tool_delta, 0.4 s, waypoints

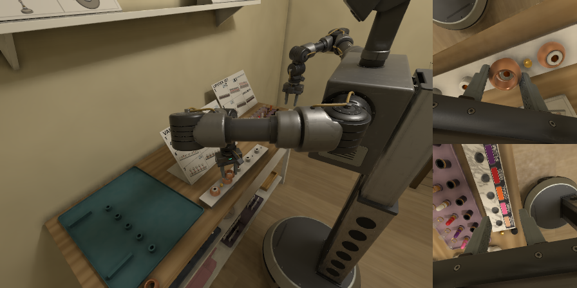R 430 541 1137, 0 100 0, 79 0 -61, 45. L 14 636 642, 0 100 0, -96 0 -27, 48. Base. Camera 722, -4 59 81, 100 7 0

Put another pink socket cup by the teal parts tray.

R500500500 L598611504500501483497 B500500500
